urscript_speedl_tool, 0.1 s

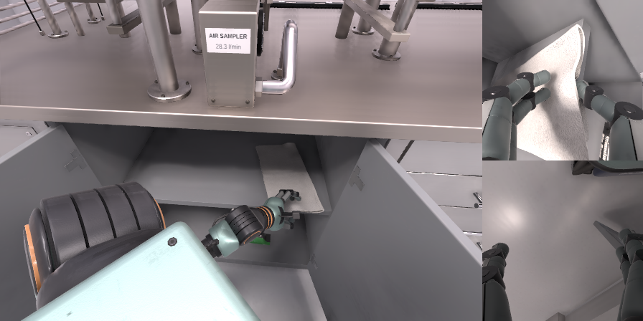R 365 672 -85, 0 100 0, -64 0 76, 126, tips 0 -75 146, 12 74 147, -12 74 147. L 164 600 417, 68 48 56, 9 70 -71, 27, tips 0 23 145, 12 -22 147, -12 -22 146. Head 50 44. Camera 1021, 0 70 72, 100 0 0

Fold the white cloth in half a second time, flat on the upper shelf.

speedl(in_tool([0.000, 0.000, 0.000, 0.00, 0.00, 0.00]), a=5) # right
rq_move(0) # right
set_thumb([0.000, 0.000, 0.000]) # right
set_index([0.000, 0.000, 0.000]) # right
set_middle([0.000, 0.000, 0.000]) # right
speedl(in_tool([0.012, -0.015, -0.009, 0.00, 0.00, 0.00]), a=5) # left
rq_move(217) # left
set_thumb([0.000, -0.015, 0.000]) # left
set_index([0.000, 0.015, 0.000]) # left
set_middle([0.000, 0.015, 0.000]) # left
set_head([0.00, 0.00])
